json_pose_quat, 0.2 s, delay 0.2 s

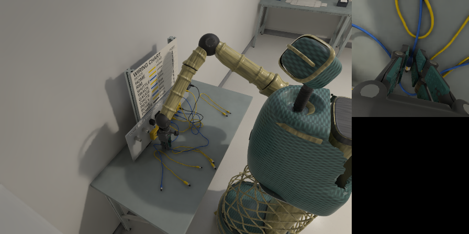R 664 118 30, -1 0 -100, -7 100 0, 17. Base. Camera 192 824 1109, 35 -63 -70, -90 -44 -5
{"arm": {"position": [0.664, 0.118, 0.030], "rotation": [0.004, 0.033, -0.999, -0.001], "gripper": 0.017}, "base": [0.000, 0.000, 0.000]}

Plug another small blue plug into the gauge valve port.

{"arm": {"position": [0.664, 0.117, 0.014], "rotation": [0.003, 0.032, -0.999, -0.002]}}
